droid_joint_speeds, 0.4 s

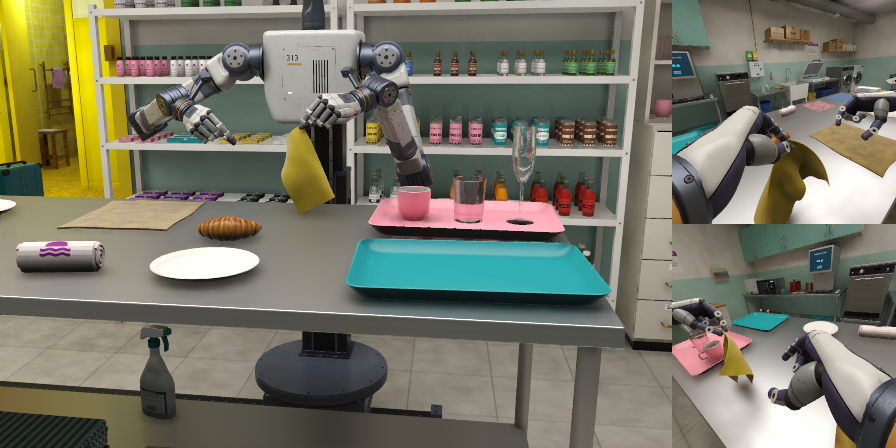R joints 14 58 -18 126 82 -39 30, 465 -136 1086, -2 76 -65, 93 25 26, 32, tips 15 14 124, 15 79 126, 7 43 74, -10 41 66, -22 39 59. L joints 13 16 -6 134 50 -72 24, 470 62 1117, 15 -70 -70, -88 24 -42, 0, tips 17 -50 123, 15 -63 125, 7 -45 62, -10 -43 56, -22 -41 51. Torso joints 771. Base. Camera 2134 417 1288, -96 -16 -24, -17 99 -1

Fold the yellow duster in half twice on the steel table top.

[0.03, -0.05, -0.03, 0.01, -0.16, -0.01, 0.19, 0.66, 0.000, 0.000, 0.000, 0.000, 0.000, 0.000, 0.000, 0.000, 0.000, 0.000, 0.000, 0.000, 0.000, 0.000, 0.000, -0.01, -0.04, -0.01, 0.03, -0.15, 0.00, 0.07, 1.00, 0.000, 0.000, 0.000, 0.000, 0.000, 0.000, 0.000, 0.000, 0.000, 0.000, 0.000, 0.000, 0.000, 0.000, 0.000, 0.000, 0.000, 0.000, 0.000]
